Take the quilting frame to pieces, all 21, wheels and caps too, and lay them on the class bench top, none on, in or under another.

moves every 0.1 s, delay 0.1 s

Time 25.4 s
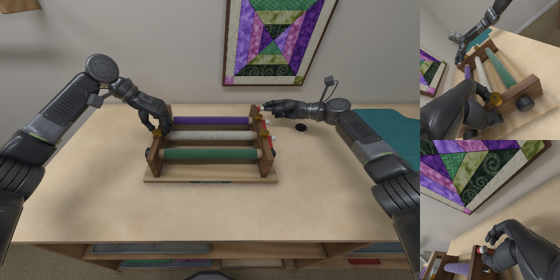C544 R557588387401513496500534594024t515528624i524567625m506568625r490540566l478539559e603577287 L456587351501600500400501498012t515464623i524438626m510438625r490457556l478458550e397567291 E500536

Lt507465482
hold
hold
hold
R500499499
hold
R499499499
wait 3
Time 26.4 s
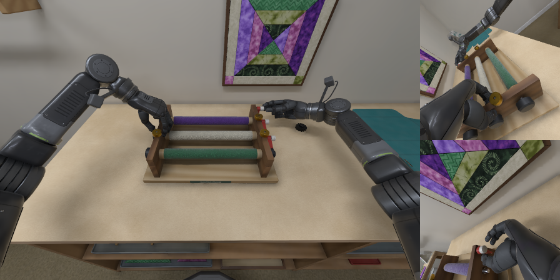C544 R557588387401513496500534594026t515526624i524567625m506568625r490540566l478539560e603578286 L456587351501600500400501498012t516464623i524438626m510438625r490457556l478458550e397567291 E500536

R495499499
R491500498t500503500i500498500m500498500
R487500498t500506500i500496500m500495500
R489500498i500493500m500493500
R493499498t500505500i500496500m500495500
Rt500504500i500496500m500495500
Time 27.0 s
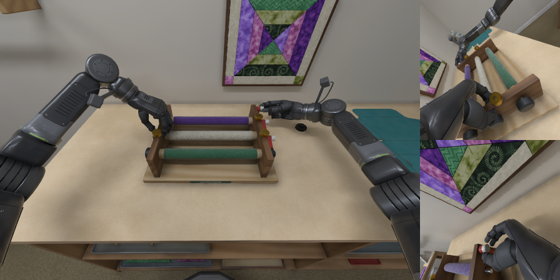C544 R553589386401513495500534594016t515531624i524562625m506563625r490540566l478539560e603579286 L456587351501600500400501498012t516464623i524438626m510438625r490457556l478458550e397567291 E500536

R499498499t500501500i499500500m500499500
Rt501510496i499495498m500496498r500500499l501500499
Rt502520492i498490496m499493496r500500497l501500497
Rt503523491i498489496m499491496
R502499499t503523491i498489496r500500497l501500497
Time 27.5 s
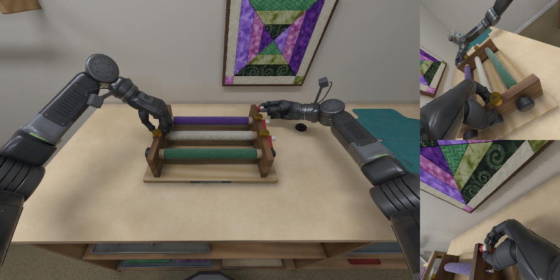C544 R552589386401513495500534594010t514534624i524560625m506558624r490540565l479539558e603579286 L456587351501600500400501498012t515464623i524438626m510438625r490457556l478458550e397567292 E500536

R505499499t504525490i498488496m500493497r500500497l501500498
R509499500l501500498
R513499500t504525489i498485495m500492496r500500497l500500498
R520499500l500500498
R527499499500500499500
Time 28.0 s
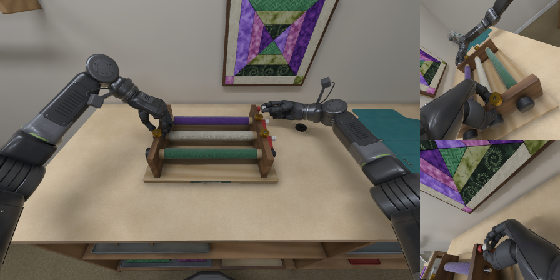C544 R556589386401513496500534594007t515537623i525561625m506556623r490540560l479539554e603578286 L456587351501600500400501498012t516464623i524438626m510438625r490457556l478458550e397567292 E500536

R538498498499501494500t503522490i496483493r500501497l500501498
R548499498498502486500t503521491i495481492m500495498
R552499498496504471500t503520492i495480492m500497499
R551501498494506458500i496479492m500499500r500501499l500501499
R549501498493507452500e513458498
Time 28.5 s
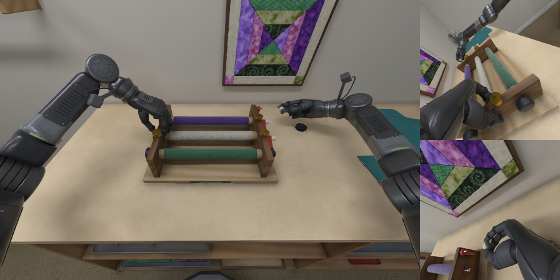C544 R576590386405532498510536593004t515539622i524563626m505552621r490541557l479540552e606571287 L456587351501600500400501498012t516464623i524438626m510438625r490457556l478458550e397567291 E500536

R548504498493507450500t503518493i496480492m500500501r499501499l500501499
R547505499493507449500t504520492i494479492m500498500r499501499
R545506500493507450500m500497499r499502499
R542510500493506452500i495479491
R538516500494506456500t505519492m501499499
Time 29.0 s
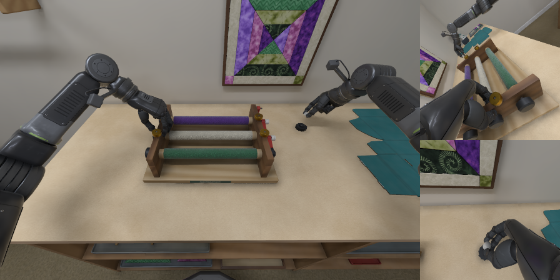C544 R603595386462592498548522585003t514539623i525563626m505552622r490542556l478542551e609553287 L456587351501600500400501498012t516464623i524438626m510438625r490457556l478458550e397567292 E500536

R526527500496504468500e488502510
R514535500497502481500
R504530499499501491500
R500518499t503515494i495483494
R498505499t501505498i498494498m500499500
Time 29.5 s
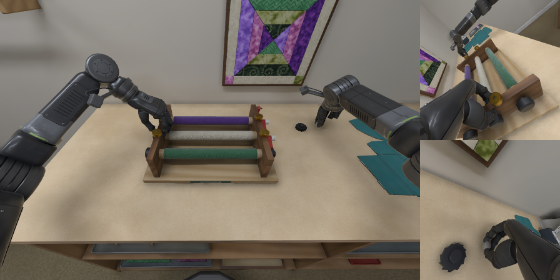C544 R618609386509599492559501580003t514539623i527562626m506552622r490543556l478542551e605555290 L456587351501600500400501498012t516464623i524438626m510438625r490457556l478458550e397567291 E500536

Rt500499500i500501500m500501500
Rt500499500i500502500m500502500
Rt500499500i500502500m500503500
Rt500499500i500503500m500504501 Lt508466482i496526489m496518492
Rt500494500i500506500m500510502r500499501l500499501
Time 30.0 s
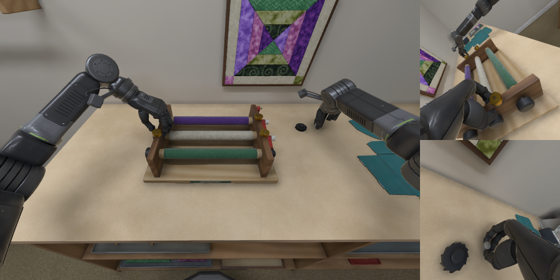C544 R618610386510599493559500581007t514536623i527563625m506552621r490543556l478542551e605555291 L456587351501600500400501498012t515464623i524438626m509438625r490457556l478458550e397567292 E500536

Rt501490500i499509500m500514503r500499502
R499500499499500500500t501491501i498509501r500498506l501498505
Ri498508501r500499504l501499504
Rt500498501i497505501m501502501r501497504l501498504
Rr501498503l500500504
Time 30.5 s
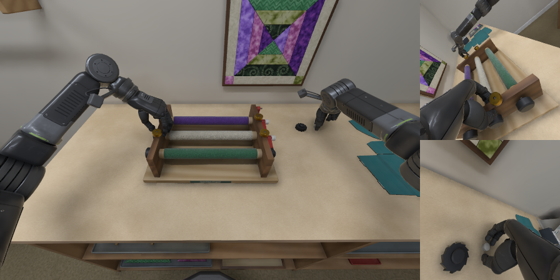C544 R618610386510599492559500581027t515526624i524570625m506567624r490541561l478539555e604555291 L456587351501600500400501498012t515464623i523438627m508437626r490457556l478458550e397567292 E500536

R499501498r500499503
hold
Ri500501500r500500502l501500501
Rr500501502
R499495498i501500500
R499485498
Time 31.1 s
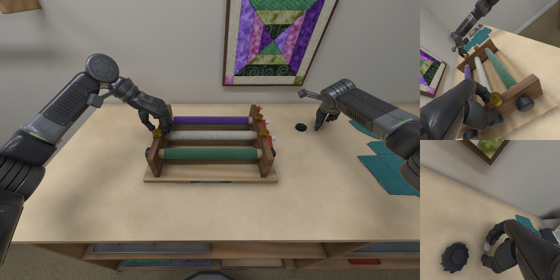C544 R618610386510599493559500581029t515525624i522571625m507568625r490540565l479539559e604555291 L456587351501600500400501498012t515464623i523438627m508437626r490457556l478458550e397567292 E500536

R491474499502498507500t500499500i501499500m500501500
R479467498504495518500i501497500
R465469498508492531500
R454478498510490542500 Lt507467483i497525489
R446487498512488548500e515519485
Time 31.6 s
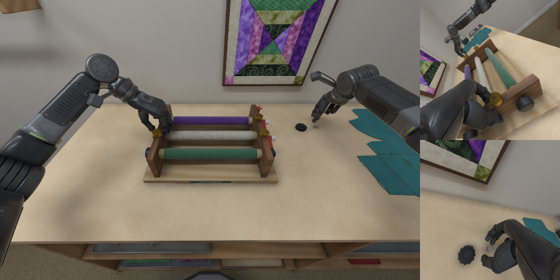C544 R607598386480598500551511585029t515524624i524569625m507569625r490540566l479539559e609553287 L456587351501600500400501498012t515464623i523438627m508437626r490457556l478458550e397567292 E500536

R443489499513487551500
R442489499513487552500 Lt509463480m498520490
R440490500513487552500 Lt509461477i501527488m498522489
R439493501512489548500 Lt509460476
R436497501511491541500 Lt508460477
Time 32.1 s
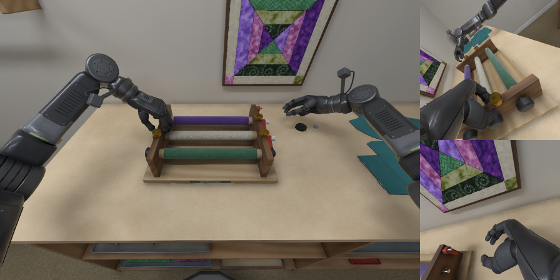C544 R575591387412547503514520597029t515524624i524569625m507569625r490540566l479539559e611567282 L456587351501600500400501498012t516464623i522438626m503438626r490457556l478458550e397567292 E500536

R442499499508494529500 Li495528487m505524487
R456500498504496516500e484520504
R474500498e492508503 Lt505462478
R488500498e496503502 Lt504463480m502522489
Re497501501 Lt503465481i494526488m501520490
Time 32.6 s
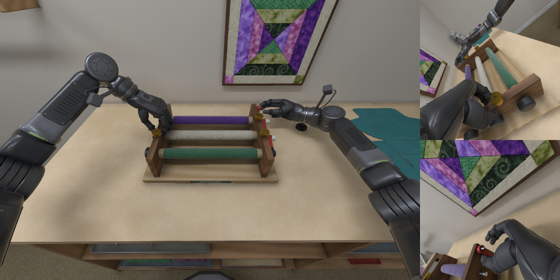C544 R554589386401514498500514599029t515524624i524569625m507569625r490540566l479539559e603582284 L457587351501600501400501498012t517465623i525439626m504438626r490457556l478458550e397567291 E500536

Lt503466482m501519490
Lt503467484i494525489m501518491
Lm502519491
Lt502468484m498515493
R496498498 Lt501471486m498512494
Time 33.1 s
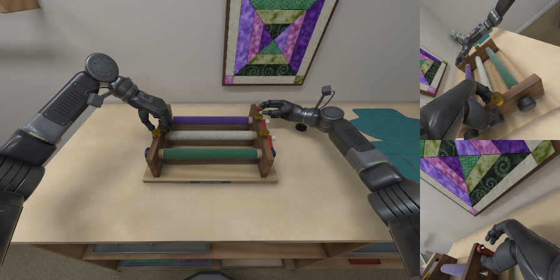C544 R553590386401514498500514599029t515524624i524569625m507569625r490540566l479539559e603582284 L457587351501600501400501497012t517466624i528440626m509439625r490457556l478458550e397567291 E500536

R492499499 Lt501473488i491523490m497511496
R489500499t500505500i500495500m500495500 Lm498511495
R488500499 Lt502470486i490524489m498512495
R490499498t500510500i500490500m500491500 Lt502471487i489525488
R494499498t500505500i500495500m500495500
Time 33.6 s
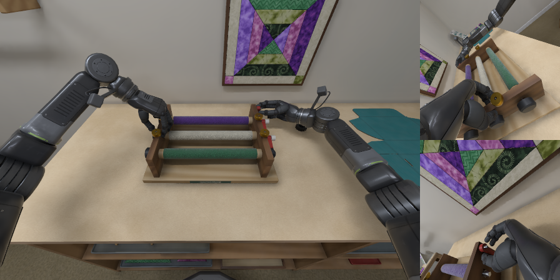C544 R549590386401514498500514599018t515530624i524563626m507563625r490540566l479539559e602583284 L457587351501600500400501497012t516466624i528440626m507438626r490457556l478458550e397567291 E500536

Rt500504500i500494500m500495500 Lt503469485i492525488m499514494
Ri499498500m499500500 Lt506464482m499517492
Rt501505498i499496499m499498499r500500499l500500499 Lt507460477i498526488m498519490
Rt501506498r500500497l500500497 Lt508458475i499527488m497520490
R500498499t501507498i499495498m500497499
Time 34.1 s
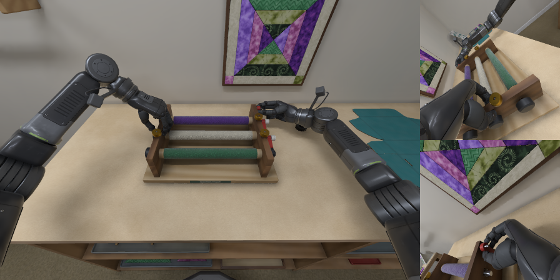C544 R549590387401514498500514599010t515534624i524560626m506559625r490540565l479539559e602583285 L457587351501600500400501498012t514465623i521439626m507438626r490457556l478458550e397567291 E500536

R502498499r500500497 Li497528487m499522489
R506498499t501507498i499494498m500497499r500500497l501501498 Lt506458475i496529486m502524486
R508498499t501508498i499494498m500497499l501501498 Lt505460476m501523487
R514498498t501509497i499493498r500500497l500501498 Lt504461478m499519490
R521498498t501510497m500497499r500500497l500500498 Lt504463480i497527488m498518491
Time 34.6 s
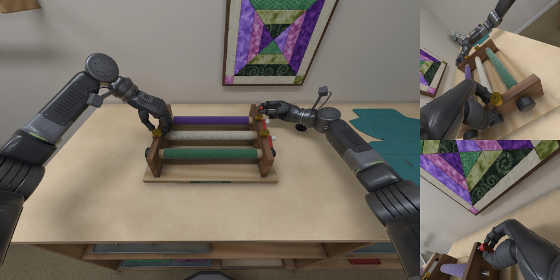C544 R552590386401514498500514599009t515534624i524559625m506557624r490540561l479540555e602583284 L457587351501600500400501498011t516465623i523439626m508438625r490457556l478458550e397567291 E500536

R532498498500500497500l500500498 Li497526489m497516493
R543498497500500491500r500501498l500501498 Lt504465481i498525489m497515493
R550499494499501479500 Li499524490m499517492
R553500489499501464500e526464491 Lt505465482
R553500486498502454500m500496498r499501499l500501499e529458487 Lt505464481
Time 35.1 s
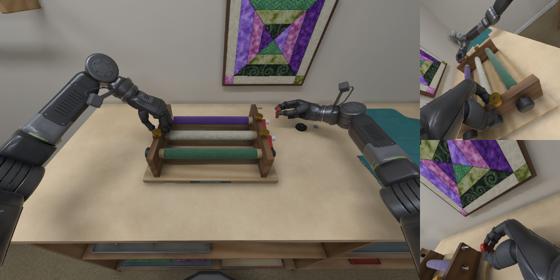C544 R572591385406533499504515599008t514535624i524559626m506557625r490541558l478541552e606577284 L456587351501600500400501498012t514465623i518439626m508438626r490457556l478458550e397567291 E500536

R553501485498502451500t502511497i499493498e524461486 Lt505463480m498518492
R551502485498502450500t502512497i499492498m500495498e519466487
R550503485498501449500t502513496r500501499
R547506486498501450500i498492497
R545511486498501452500r500502499
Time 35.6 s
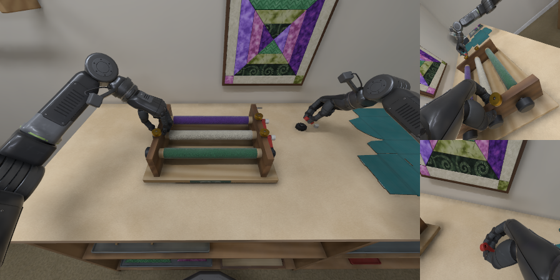C544 R601595378464593499517508598008t514535624i525559626m507557624r490542556l478542551e618559277 L456587351501600500400501498012t514465623i518439626m508438626r490457556l478458550e397567292 E500536

R535521489499501461500
R522531493499501475500 Lt504464481i501523490m498517492
R509533496499500487500
R502523498
R499510499t501506498i499496499m500497499 Lt505462479i502524490m498518491
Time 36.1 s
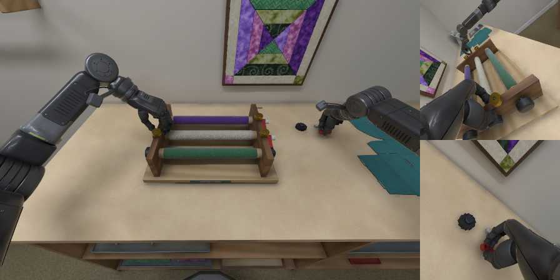C544 R617609374512599497521501598008t514535624i524559626m507557624r490543556l478542551e620558274 L456587351501600500400501498012t514465623i517439626m507438625r490457556l478458550e397567292 E500536

Rt500500501i500500501m500499500 Lt505460477i502525489m498520490
Rt500499500i500502500m500501500
Ri500503500m500502500 Li500526488m497519490
Rt501500499i500505500m500503500 Lt502463480m495516493
Rt501499499i500506501m500504500 Lt501466483i495524490m495514494
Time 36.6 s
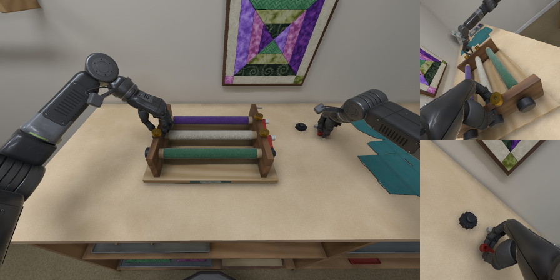C544 R617610374512599497521500598011t514532624i523558625m507559625r490543556l478542551e621559274 L456587351501600500400501498012t515465623i522439626m509438625r490457556l478458550e397567292 E500536

Rt501492500i500513501m500509501r500498503l501498502 Lt502468484i498522491
Ri501514500r500499503l500499503 Lt504466483m498516493
Rt500494500i501513500m500506500r500498506l501498505 Lt505463480i502524490m498519491
Rt500498500i501510501r500499503l500499504 Li499525489
R498500499r500500502
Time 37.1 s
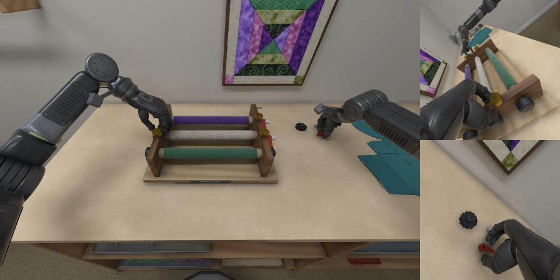C544 R617610374512599497521500598029t515525624i523570624m507568625r490541561l479540556e620559274 L457587351501600500400501498011t514465623i532440626m506438626r490457556l478458550e397567292 E500536

Rr500500502l500500502 Lt503466483i487526488m499517492
Lt503469485i487525489m500515493
Ri501504501r500500502l500500502 Lt503471487i488524489m500514493
Ri501502501r500500502 Lt504472488i493522491m499513494
Rr500500502 Lt504470486
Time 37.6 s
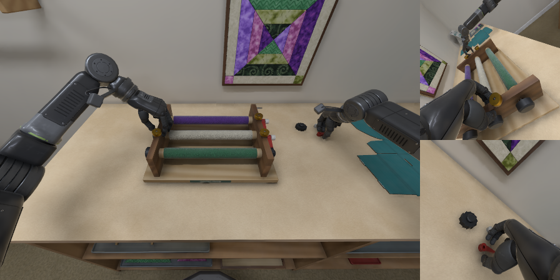C544 R617610374512599497521500598031t515524624i524572625m507568625r490541564l478540558e620559274 L457587351501600500400501497012t514465623i526439626m508438626r490457556l478458550e397567292 E500536

Ri500502501l501500501
R498500499i500501501r500499501 Lt505466482i497523490m498516492
R498491499r500499501l501499501e499494502 Lt506461478i498526488m498520490
R496481498500500502500t500497500i501504500m500504500e501491500 Lt507459476i500527488m498521489
R486471494501500512500t500491500i500508499m500510500e505491494 Lt507458475m499522488
